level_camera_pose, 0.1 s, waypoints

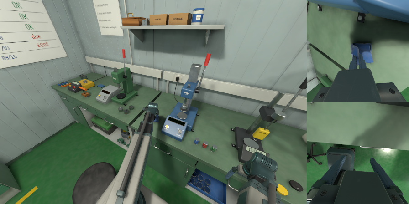R 477 715 204, 0 100 0, 87 0 -49, 80. L 15 683 708, 8 86 50, -12 50 -86, 6. Camera 737, 0 59 81, 100 0 0
R619679301500600500587500451080 L504671427508586550488550414006

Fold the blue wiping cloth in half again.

R620679301500600500587500451080 L504672425507589545488546412006
